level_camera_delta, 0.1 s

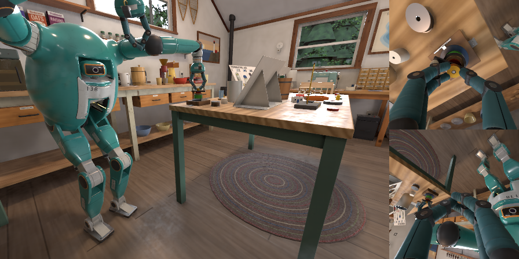R -195 -128 658, 4 84 54, -98 13 -14, 0, tips 0 -3 145, 12 3 146, -12 3 146. L 22 46 1079, 2 100 1, -99 2 -12, 16, tips 0 18 146, 12 -15 146, -12 -15 146. Base. Camera 936, 0 29 96, 100 2 0

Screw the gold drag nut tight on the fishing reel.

R501500500t500501499i500500500m500499500 L501502500500500500496t500496499i500501500m500500500 B500500500
